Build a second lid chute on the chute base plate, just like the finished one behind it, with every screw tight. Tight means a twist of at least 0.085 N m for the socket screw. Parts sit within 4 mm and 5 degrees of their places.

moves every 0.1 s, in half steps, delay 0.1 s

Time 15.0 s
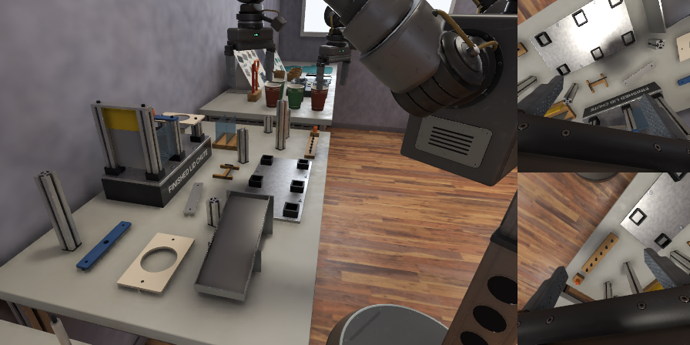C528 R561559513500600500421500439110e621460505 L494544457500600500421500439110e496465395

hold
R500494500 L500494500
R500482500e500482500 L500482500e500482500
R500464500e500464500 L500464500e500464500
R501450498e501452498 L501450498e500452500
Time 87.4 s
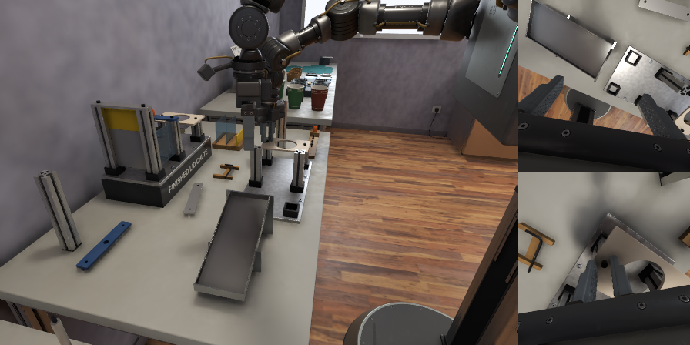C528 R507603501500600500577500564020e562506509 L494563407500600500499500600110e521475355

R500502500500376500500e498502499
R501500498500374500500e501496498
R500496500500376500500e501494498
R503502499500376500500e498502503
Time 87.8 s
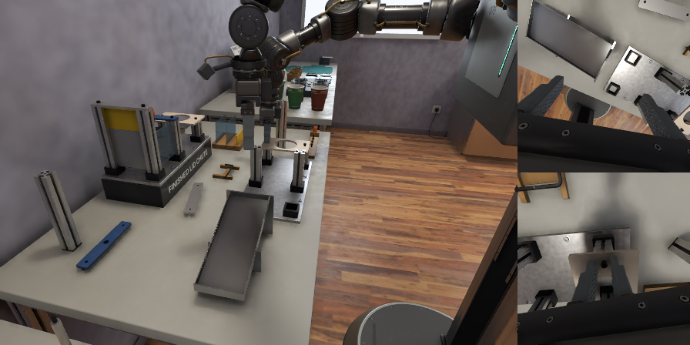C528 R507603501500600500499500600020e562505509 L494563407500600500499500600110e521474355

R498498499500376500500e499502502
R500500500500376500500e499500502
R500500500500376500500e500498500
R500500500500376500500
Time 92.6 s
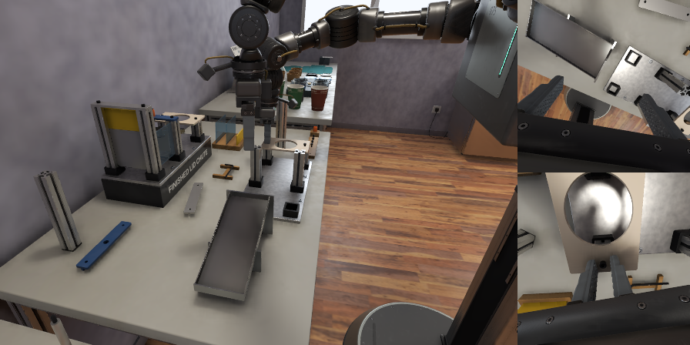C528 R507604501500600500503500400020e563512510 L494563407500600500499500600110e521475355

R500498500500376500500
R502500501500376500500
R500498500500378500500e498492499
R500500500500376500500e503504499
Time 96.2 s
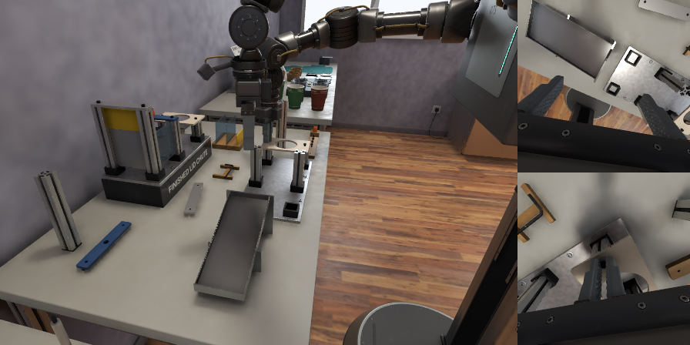C528 R507604501500600500562500578008e564513511 L494563407500600500499500600110e521475355

R501500498500624500500e500502500
R501500498500624500500e500502500
R501500498500624500500e503500499
R500500500500626500500e501500498
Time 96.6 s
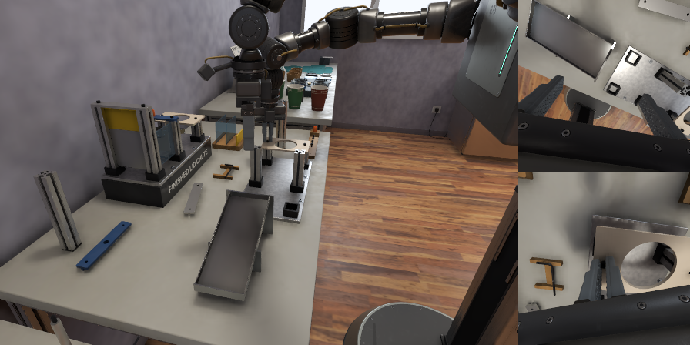C528 R507604501500600500600500501008e563513511 L494563407500600500499500600110e521475355

R500500500499624502500e501500503
R500500500500624500500e503500499
R500500500500624500500e498502499
R500500500500624500500e500500500
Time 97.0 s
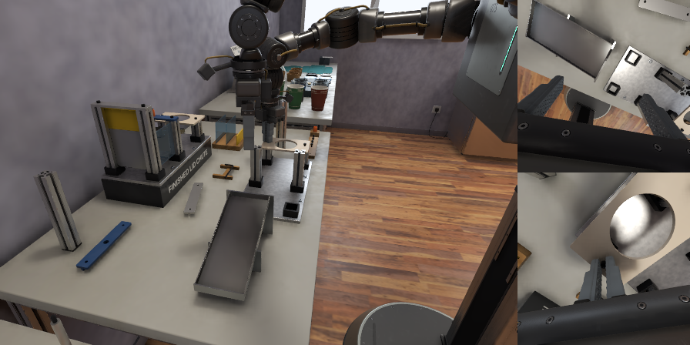C528 R507604501500600500563500422008e564513511 L494563407500600500499500600110e521474355

R498498499500624500500e501496498
R500498500500624500500
R500498500500624500500e506512502
R500500500499624502500
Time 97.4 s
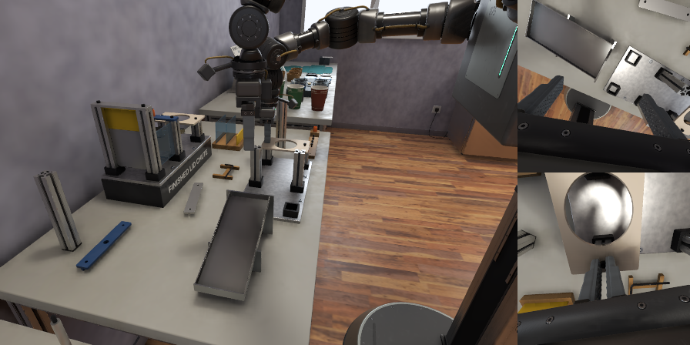C528 R507604501500600500480500402008e563514510 L494563407500600500499500600110e521475355

R500500500499616502500
R500500500500576500500
hold
hold
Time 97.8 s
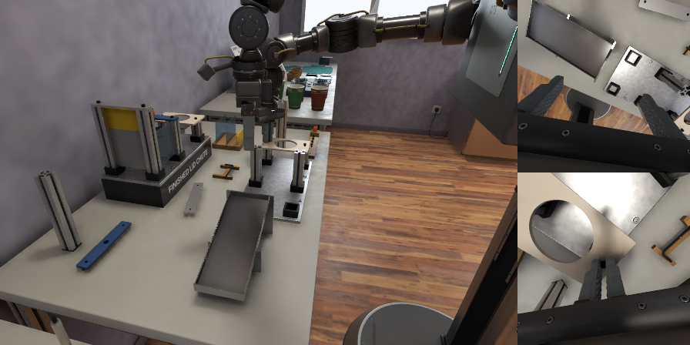C528 R507604501500600500418500443008e564517511 L494563407500600500499500600110e521475355

R500498500500500500500
R500498500500492500512
R500500500500452500500
R501500498500406500500
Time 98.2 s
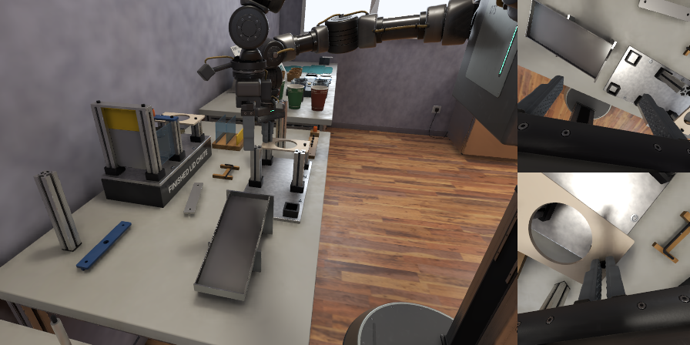C528 R507604501500600500418500443009e564517510 L494563407500600500499500600110e521475355

R501500498500384500500e497474501
R500500500500380500500
R502500501500378500500
R500500500500376500500
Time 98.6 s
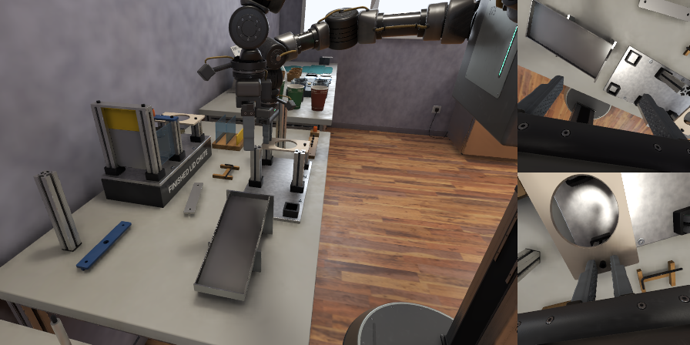C528 R507604501500600500478500402020e563513510 L494563407500600500499500600110e521475355

R500500500500376500500
R500500500500378500500e497472493
R500498500500378500500
R502498501500378500500e498484499
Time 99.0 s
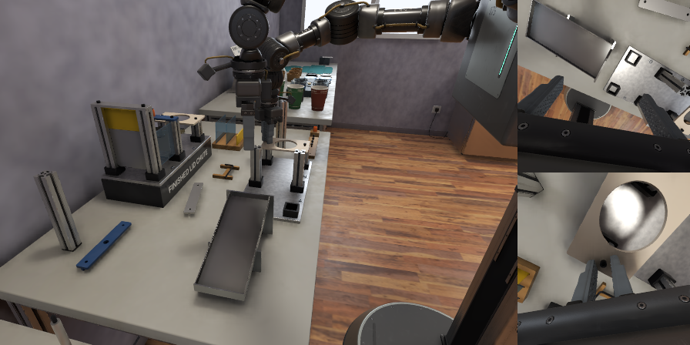C528 R507604501500600500562500422020e563508509 L494563407500600500499500600110e521475355

R501500498500378500500e500498500
R500500500500378500500e503502499
R500500500500378500500
R500500500500378500500e500500500
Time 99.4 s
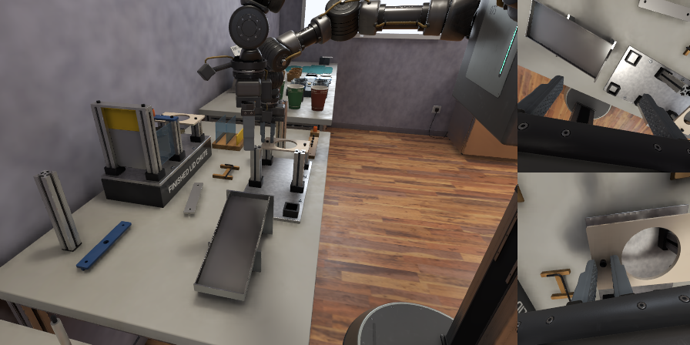C528 R507604501500600500600500498020e562506509 L494563407500600500499500600110e521475355

R500498500500378500500e501506503
R502500501500378500500
R500500500500378500500e498498499
R500500500500376500500e500502500
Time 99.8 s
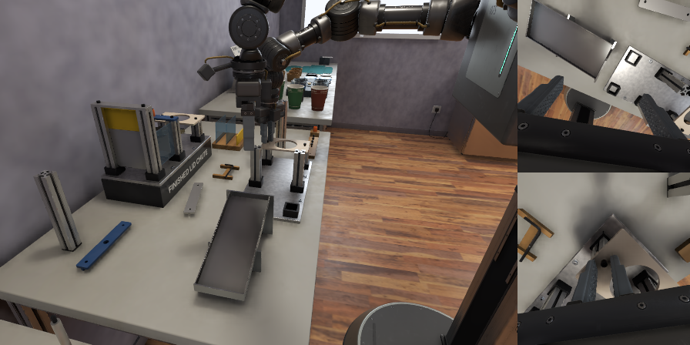C528 R507604501500600500566500575020e562506509 L494563407500600500499500600110e521475355

R500500500500378500500e499502502
R500500500500378500500e500500500
R501500498500378500500e500498500
R500498500500378500500e499500502
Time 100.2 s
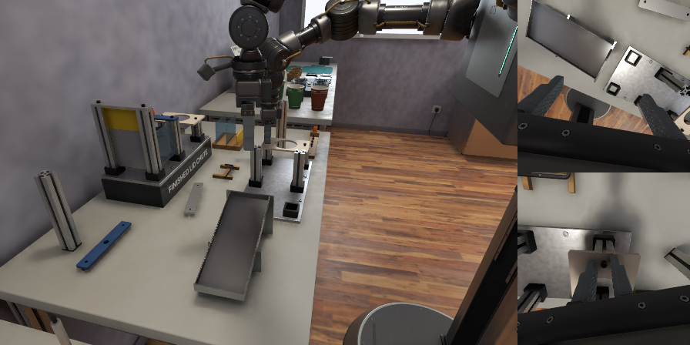C528 R507604501500600500484500599020e562506509 L494563407500600500499500600110e521475355

R500498500500378500500e499500502
R500500500500378500500e499502502
R500500500500378500500
R500500500500386500480
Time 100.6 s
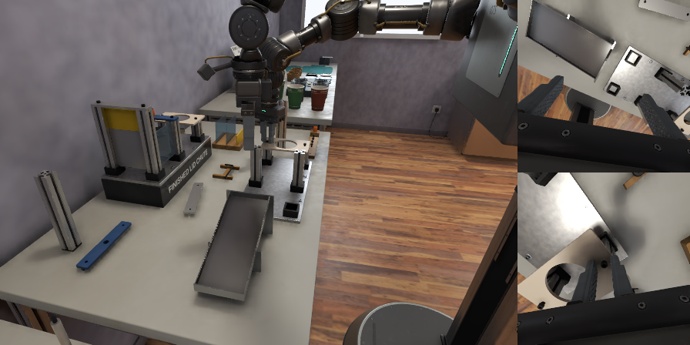C528 R507604501500600500414500551020e562506509 L494563407500600500499500600110e521475355

R501498498500424500500
hold
hold
R500500500500508500500
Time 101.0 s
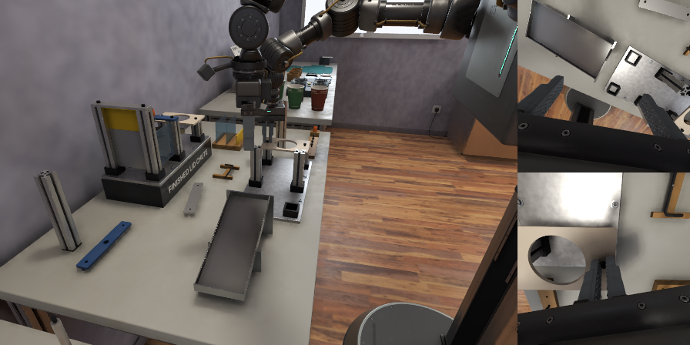C528 R507604501500600500400500498009e562503508 L494563407500600500499500600110e521475355

R500500500500546500500
R500498500500590500500
R502500501500612500500
R502500501500616500500
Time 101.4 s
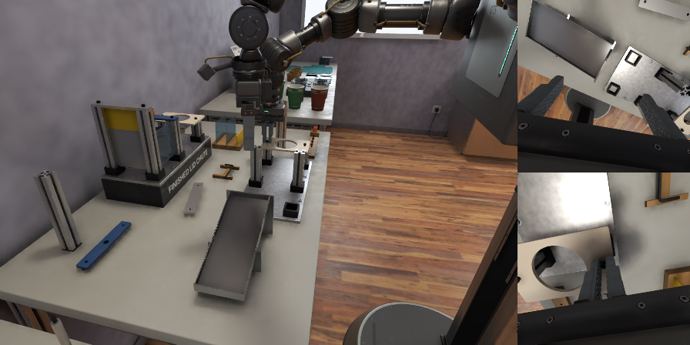C528 R507604501500600500405500530009e562505509 L494563407500600500499500600110e521475355

R502500501500616500500
R500498500500616500500
R500498500500616500500
R501498498500616500500
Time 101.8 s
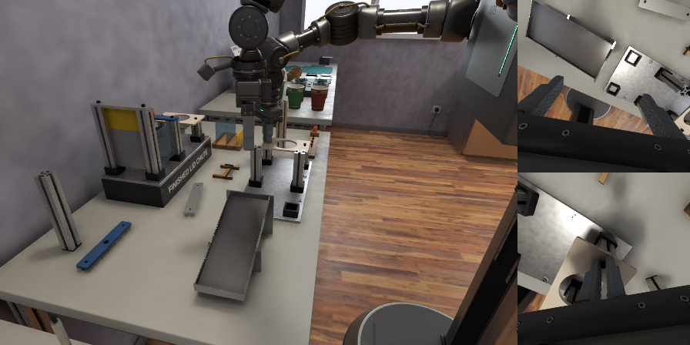C528 R507604501500600500458500591009e563511510 L494563407500600500499500600110e521475355

R501500498500616500500e502512501
R500500500500616500500e500502500
R500498500499616502500e502498504
R501498498499616502500e502498504
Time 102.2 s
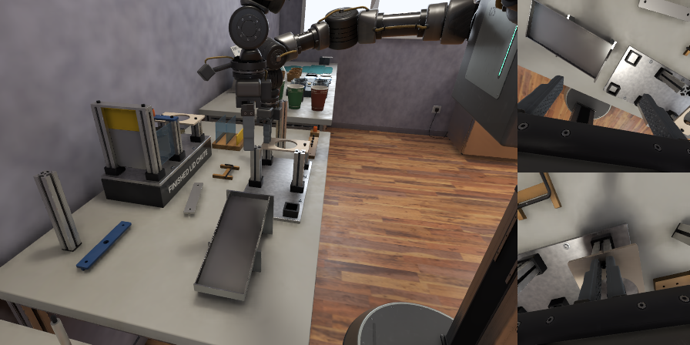C528 R507604501500600500538500592009e563513510 L494563407500600500499500600110e521475355

R501500498500616500500e499498497
R501502498500616500500e498502499
R500498500500614500500e497500501
R500498500500616500500e498498499
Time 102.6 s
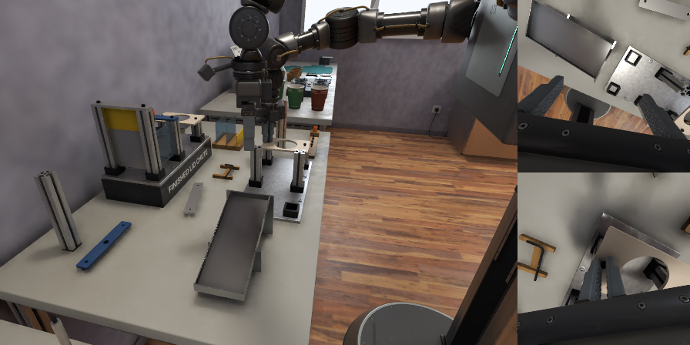C528 R507604501500600500594500534009e563513510 L495564407500600500499500600110e521475355

R500498500500616500500e501502498
R501498498500616500500e503498499
R500498500499616502500e501498506
R500498500500618500500e504498500
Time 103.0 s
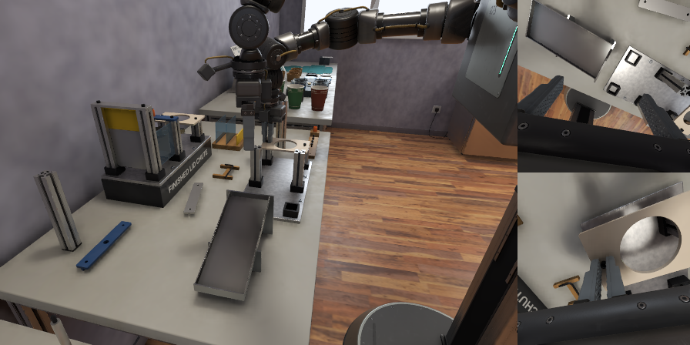C528 R507604501500600500588500453009e563513510 L494563407500600500499500600110e521475355

R500500500500618500500e501498498
R501500498500618500500
R501500498500618500500e498500499
R502500501500610500500
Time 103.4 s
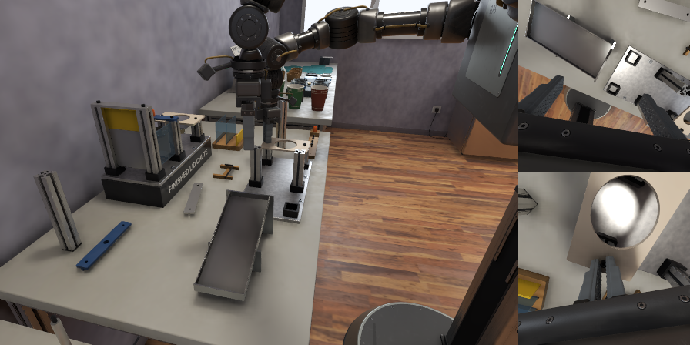C528 R507604501500600500525500403009e563513510 L494563407500600500499500600110e521475355

R500498500500570500500e498498499
hold
hold
hold
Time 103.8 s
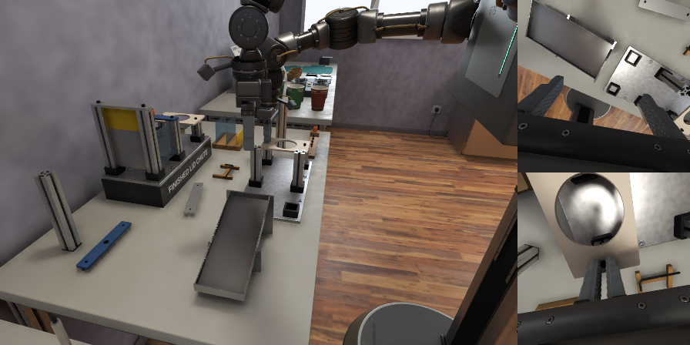C528 R507604501500600500473500404009e563513510 L494563407500600500499500600110e521475355

hold
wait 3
R500498500500454500511
R500498500500408500500
R501498498500386500500
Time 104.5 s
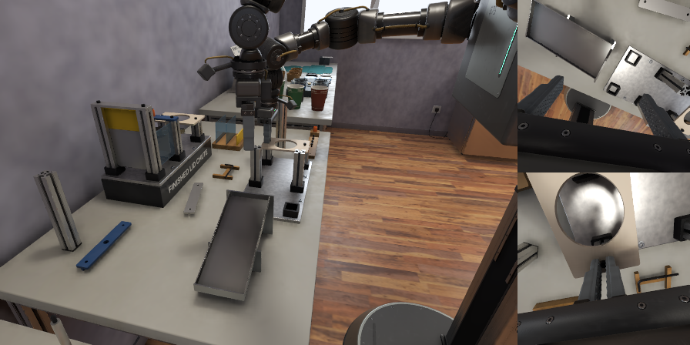C528 R507604501500600500484500401013e563513510 L494563407500600500499500600110e521475355

R501498498500384500500e498470496
R500498500500382500500
R502498501500382500500
R503500499500382500500e500488500
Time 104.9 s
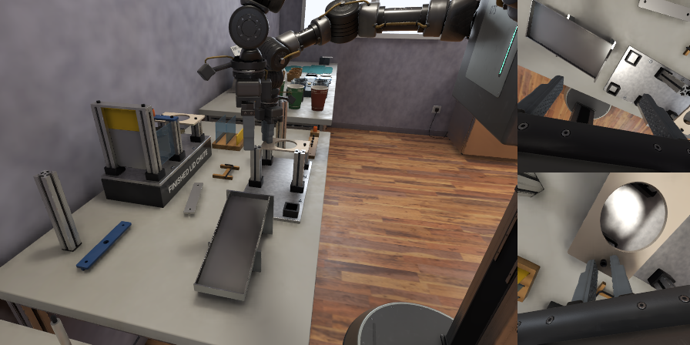C528 R507604501500600500562500421020e563507509 L494563407500600500499500600110e521475355

R500500500500384500500
R500500500500384500500e500502500
R500500500500384500500e502504501
R500500500500384500500e502504501
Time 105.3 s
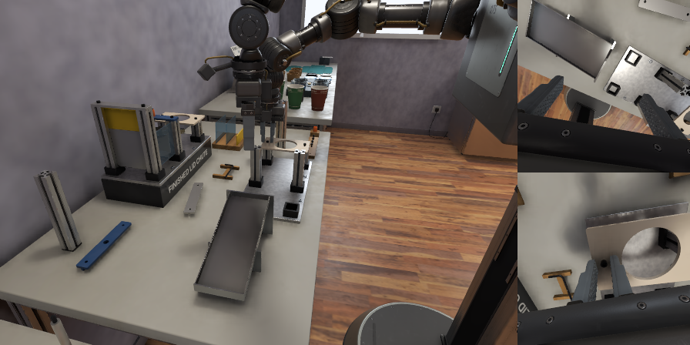C528 R507604501500600500600500494020e562505509 L494563407500600500499500600110e521475355

R500498500500382500500e500502500
R500498500500382500500
R502500501500390500480e500498500
R500500500500428500500
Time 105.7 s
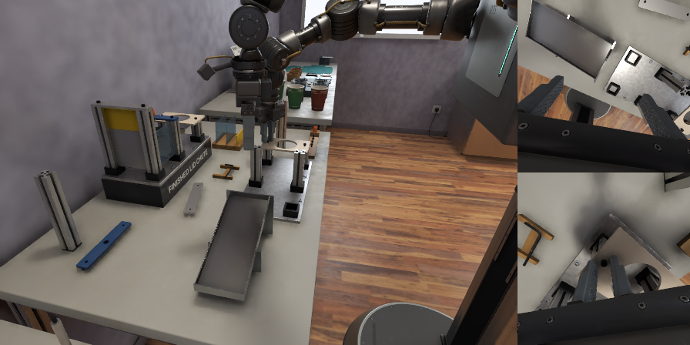C528 R507604501500600500572500570020e563506509 L494563407500600500499500600110e521475355

hold
hold
R500500500500508500500
R500500500500546500500
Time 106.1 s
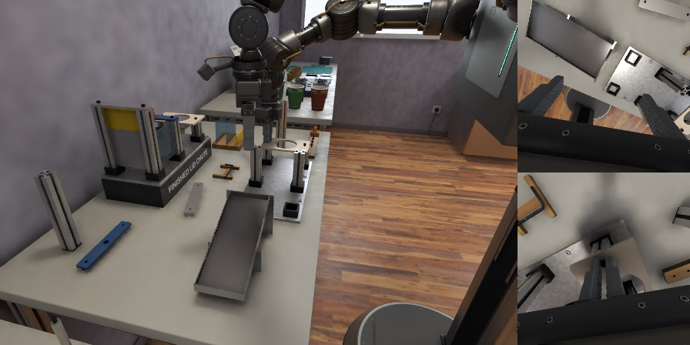C528 R507604501500600500546500589008e562506509 L494563407500600500499500600110e521475355

R498500499500586500500
R500500500500608500500
R501500498500614500500
R500500500500616500500
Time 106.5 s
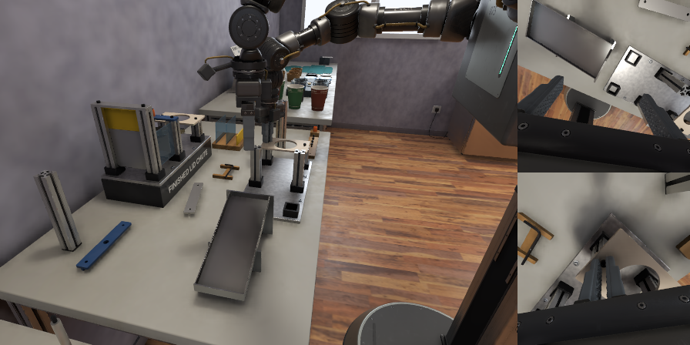C528 R507604501500600500583500556009e563509510 L494563407500600500499500600110e521475355

R500500500500614500500
R500500500500612500500e502508501
R500500500500612500500e500496500
R501500498500614500500
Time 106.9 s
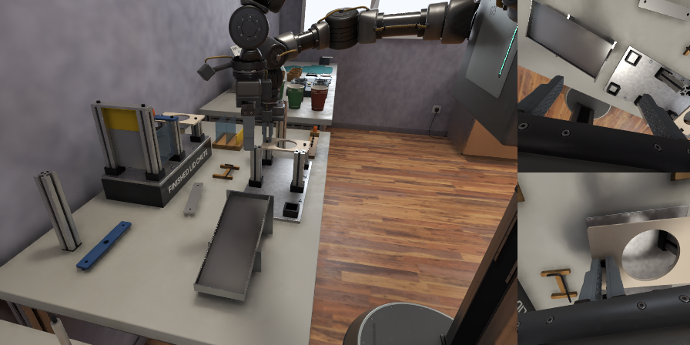C528 R507604501500600500597500478008e563513511 L494563407500600500499500600110e521475355

R501500498500616500500e499504502
R502500501500616500500e499498502
R502500501500612500500e502494501
R500498500500612500500e498500499
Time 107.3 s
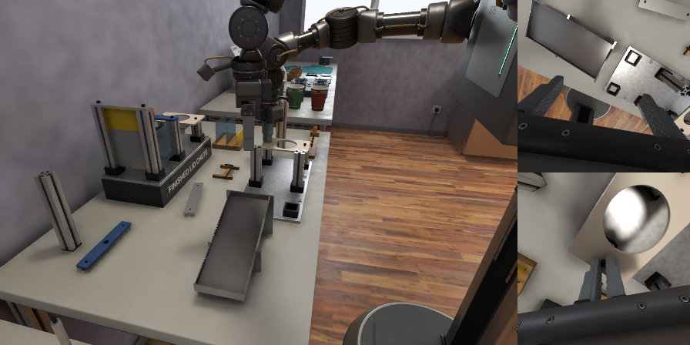C528 R507604501500600500550500413008e563513511 L494563407500600500499500600110e521475355

R501498498500606500500e500500500
R501500498500570500500
hold
hold
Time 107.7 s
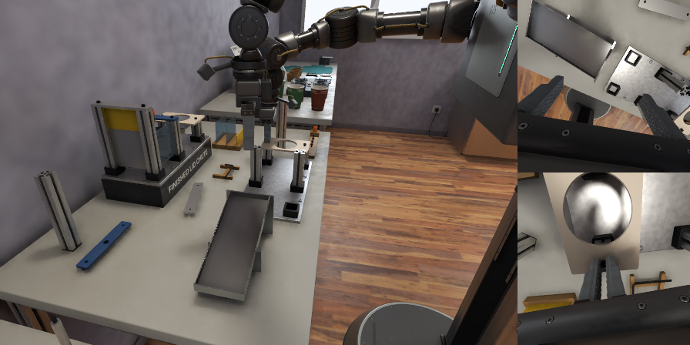C528 R507604501500600500484500401009e564513511 L494563407500600500499500600110e521475355

R500500500500500500500
hold
R500500500500500500517
hold
hold
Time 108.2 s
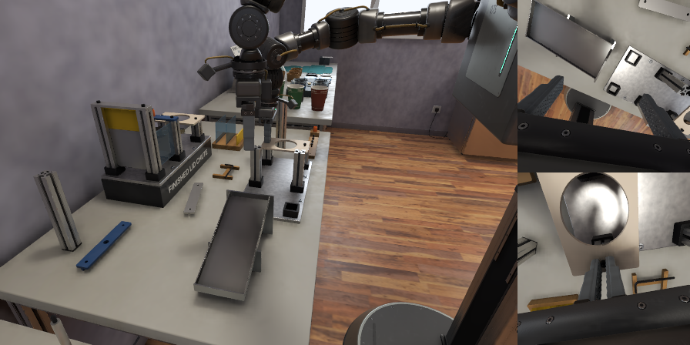C528 R507604501500600500482500402009e564513511 L494563407500600500499500600110e521475355

hold
R500496500
R500478500
R502458504500498500532e500464512
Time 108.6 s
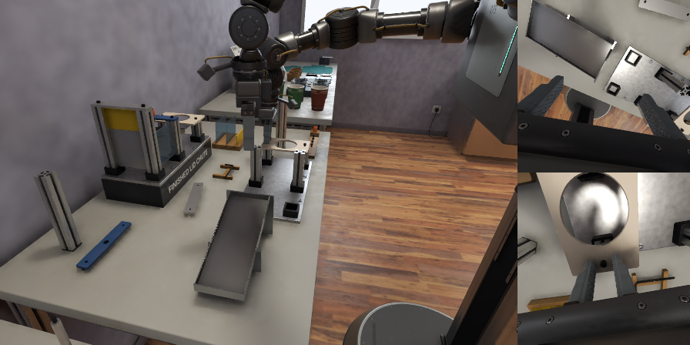C528 R507604501500600500482500402026e564513511 L494563407500600500499500600110e521475355

R508446517500488500500e508454524
R515440533500476500500e517450537
R521434553500462500500e526436545
R527428569500452500500e532426546
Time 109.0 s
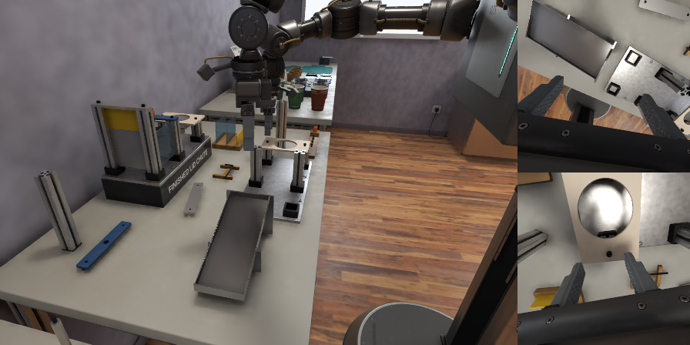C528 R509594504500600500491500400058e566505515 L494563407500600500499500600110e521475355

R530424576500446500500e537428547
R532428580501444498500e540440545
R532442584501440498500e539450539
R534458585499440497500e539462536
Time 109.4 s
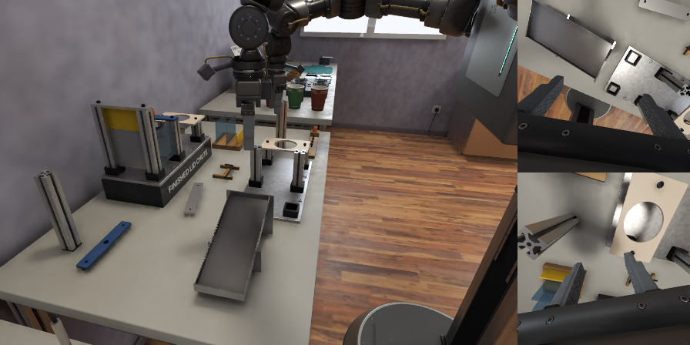C528 R514579519499600500527501404058e573491525 L495563407500600500499500600110e521475355

R530476576498446499500e532478532
R522490562500456500500
R517500544500468500500
R512502526500480500500
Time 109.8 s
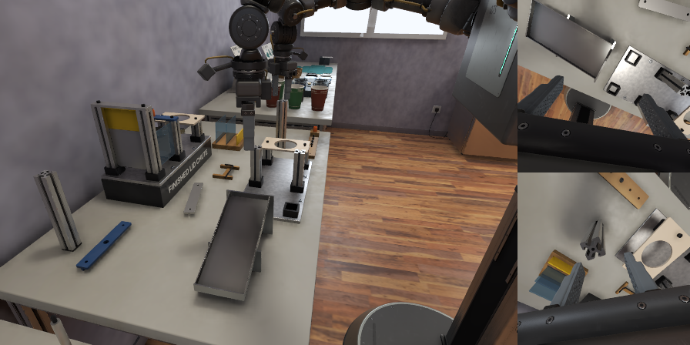C528 R520573535500600500562500421058e580485532 L495563407500600500499500600110e521475355

R504502512
R501500503503496499500
hold
R501500498500500500500
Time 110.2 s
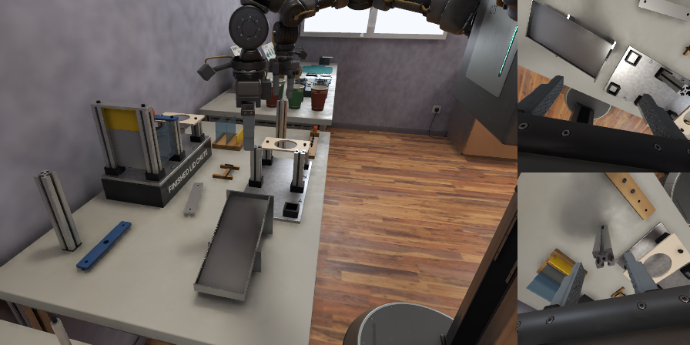C528 R522573539500600500569500427058e581485533 L494563407500600500499500600110e521475355

R500500500
R500502500
R500516500500502500500
R500534500
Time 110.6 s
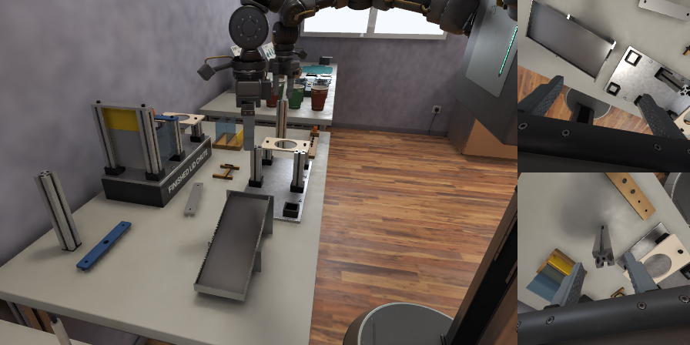C528 R522573539500600500569500428058e581485533 L494563407500600500499500600110e521475355

R500548500500502500500
R500554500
R500548500
R500536500
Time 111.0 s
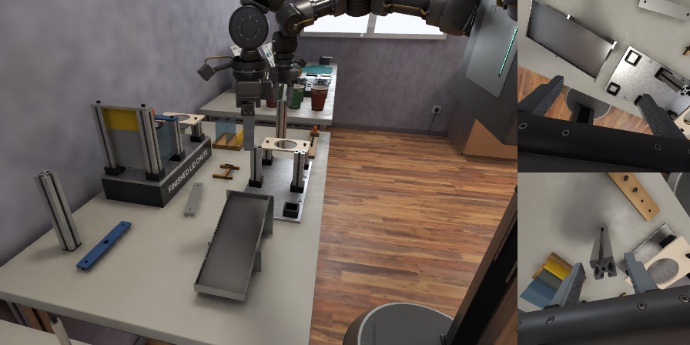C528 R522582539500600500568500427058e580491534 L494563407500600500499500600110e521475355

R501520498
hold
hold
R500498500500500500460
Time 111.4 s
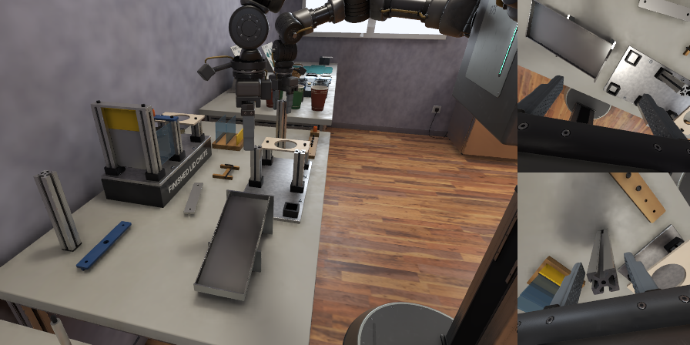C528 R522587539500600500568500427058e580494534 L494563407500600500499500600110e521475355

R500498500500500500460
R500500500500500500460
R500500500500500500460
R500500500500500500462
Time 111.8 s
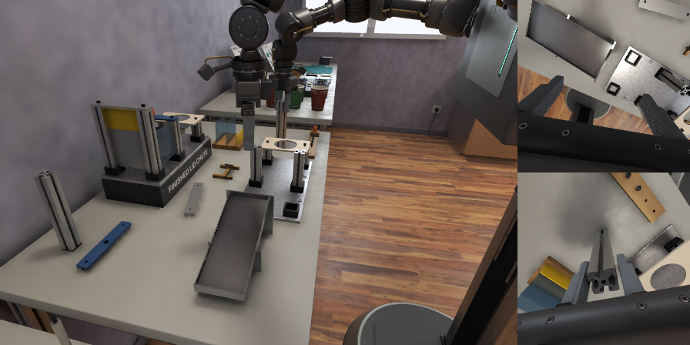C528 R522587539500600500568500427031e579494534 L494563407500600500499500600110e521475355

hold
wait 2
R501478498 L492500483
R499454494 L483500463
R493426477500496500500 L472498440
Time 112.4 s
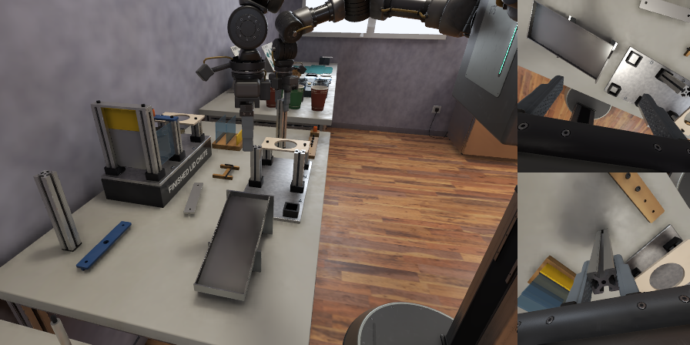C528 R522585539500600500568500427030e580494534 L493563405500600500499500600110e521475354

R488412455500494500500 L465498421
R482412432500490500500 L456500408
R479424418500488500500 L456500406
R476438407500486500500 L457500411
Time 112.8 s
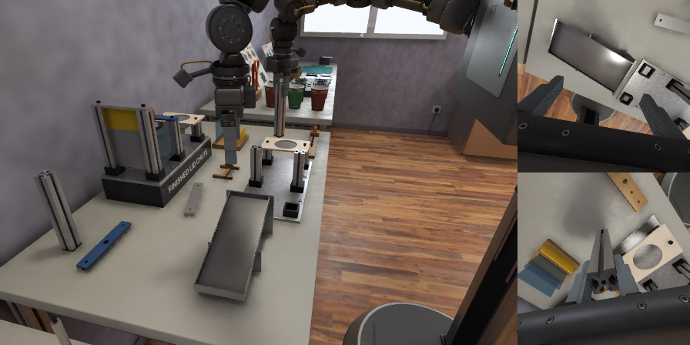C528 R519568528500600500572500430030e579484531 L486563389501600500499500600110e521475343

R477450402500486500500 L462498421
R479468394500486500500e473468445 L473498442
R483482389500484500500e472470440 L482498460
R486494387500484500500e471482441 L491500480
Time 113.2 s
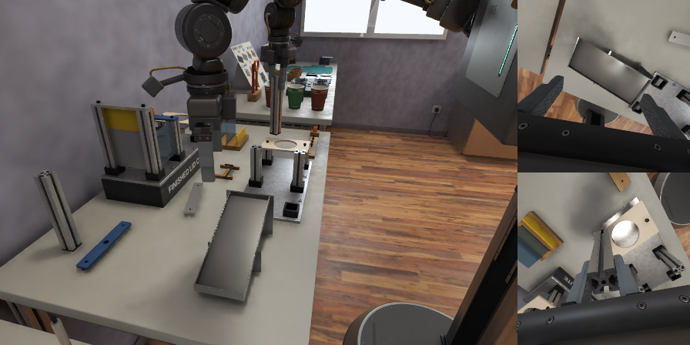C528 R514559507500600500578500438030e574476521 L478563374501600500499500600110e521476334

R491500388498484499500e472492444
R495506385498484499500
R500512388500484500500
R505518387500484500500
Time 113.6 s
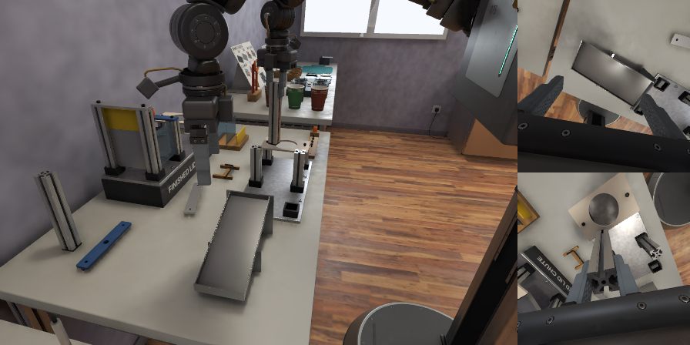C528 R512560484500600500585500448030e568474509 L478563373500600500499500600110e521476333

R508522387500482500500
R511524389500484500500
R514526388499484502500e478512438
R516528392499484502500e480512435
